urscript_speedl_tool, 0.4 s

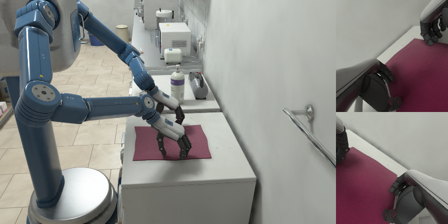R 25 799 1128, 2 100 -1, 100 -2 -6, 60, tips 21 26 176, 30 107 178, 5 107 178, -17 108 173, -39 110 155. L 6 800 1372, 1 100 -1, -100 1 6, 60, tips 22 -26 177, 30 -107 178, 6 -107 178, -17 -108 173, -39 -111 155. Camera 828, 0 47 89, 100 0 0

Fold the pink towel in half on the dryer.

speedl(in_tool([0.001, -0.001, 0.015, 0.00, 0.00, 0.00]), a=5) # right
rq_move(142) # right
set_thumb([0.000, 0.000, 0.000]) # right
set_index([0.000, 0.000, 0.000]) # right
set_middle([0.000, 0.000, 0.000]) # right
set_ring([0.000, 0.000, 0.000]) # right
set_little([0.000, 0.000, 0.000]) # right
speedl(in_tool([-0.001, 0.002, 0.014, 0.00, 0.00, 0.00]), a=5) # left
rq_move(142) # left
set_thumb([0.000, 0.000, 0.000]) # left
set_index([0.000, 0.000, 0.000]) # left
set_middle([0.000, 0.000, 0.000]) # left
set_ring([0.000, 0.000, 0.000]) # left
set_little([0.000, 0.000, 0.000]) # left
